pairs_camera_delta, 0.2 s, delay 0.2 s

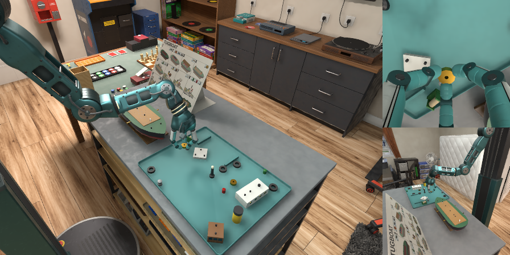R -28 67 970, 2 78 62, -86 -30 40, 19, tips 0 -17 153, 16 9 152, -16 9 152. Base. Camera 1586, 0 -78 -63

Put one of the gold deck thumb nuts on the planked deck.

position x=-75 y=-79 z=+47 rotation rx=-0.1 ry=-18.6 rz=-14.1 grip=-16 thumb thumb_x=+0 thumb_y=+14 thumb_z=-7 index index_x=-16 index_y=-10 index_z=-9 middle middle_x=+15 middle_y=-9 middle_z=-9
